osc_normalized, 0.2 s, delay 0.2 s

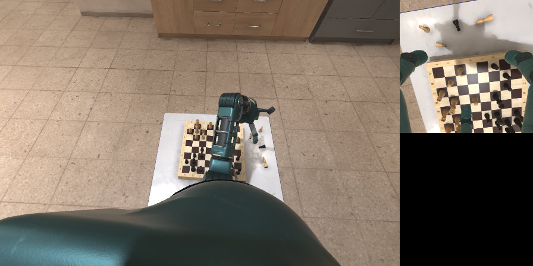R 564 -25 592, 3 -26 -97, -93 35 -12, 122, tips 0 -70 153, 60 35 153, -60 35 153. Camera 94 23 1264, 48 17 -86, 34 -94 0

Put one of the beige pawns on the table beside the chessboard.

[0.019, 0.024, -0.082, 0.121, 0.008, 0.010, -0.27, 0.000, 0.032, 0.000, -0.042, -0.027, 0.000, 0.042, -0.027, 0.000]
